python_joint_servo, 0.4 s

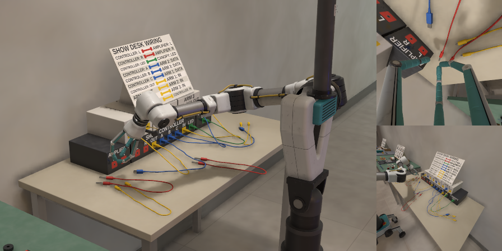R joints 77 8 -85 84 45 -79 -33, 738 110 99, 51 7 -86, -30 95 -11, 20, tips 0 -35 199, 6 3 200, -6 3 200. Torso joints 351. Base. Camera -568 1484 940, 54 -76 -35, -81 -58 1
arm.servo_j([1.336, 0.146, -1.479, 1.458, 0.786, -1.382, -0.571])
arm.gripper.move(0.020)
arm.move_thumb(0.000, -0.035, 0.199)
arm.move_index(0.006, 0.003, 0.200)
arm.move_middle(-0.006, 0.003, 0.200)
torso.move(0.351)
base.move(0.000, 0.000, 0.000)

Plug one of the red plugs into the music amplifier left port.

arm.servo_j([1.294, 0.146, -1.508, 1.328, 0.821, -1.156, -0.832])
arm.gripper.move(0.019)
arm.move_thumb(0.000, -0.036, 0.199)
arm.move_middle(-0.005, 0.003, 0.199)
